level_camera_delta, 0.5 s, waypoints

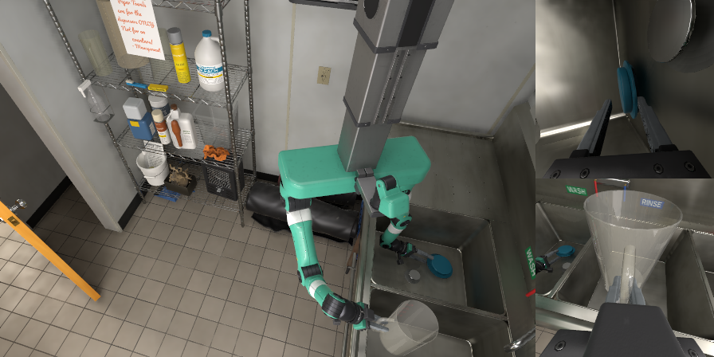R 404 1212 347, 81 59 -8, -10 0 -100, 13. L 835 1603 788, 91 29 -28, -28 96 8, 44. Base. Camera 2222, 0 77 64, 100 0 0

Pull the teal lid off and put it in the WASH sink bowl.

R500499500499501499487 L494500502500500500500 B500500500
